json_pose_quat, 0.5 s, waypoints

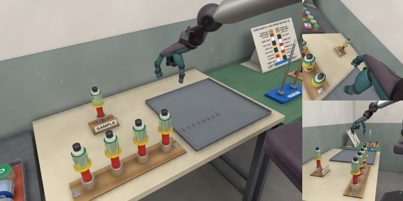R 369 408 279, 0 7 -100, 74 67 5, 71, tips 15 4 125, 24 90 125, 7 89 125, -10 40 66, -21 39 60. Base. Camera -308 597 628, 83 -14 -53, -21 -97 -7
{"arm": {"position": [0.369, 0.408, 0.279], "rotation": [0.013, -0.402, -0.915, -0.034], "gripper": 0.071, "thumb": [0.015, 0.004, 0.125], "index": [0.024, 0.090, 0.125], "middle": [0.007, 0.089, 0.125], "ring": [-0.010, 0.040, 0.066], "little": [-0.021, 0.039, 0.060]}, "base": [0.000, 0.000, 0.000]}

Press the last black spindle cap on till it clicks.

{"arm": {"position": [0.371, 0.407, 0.279], "gripper": 0.070, "ring": [-0.010, 0.040, 0.065]}}
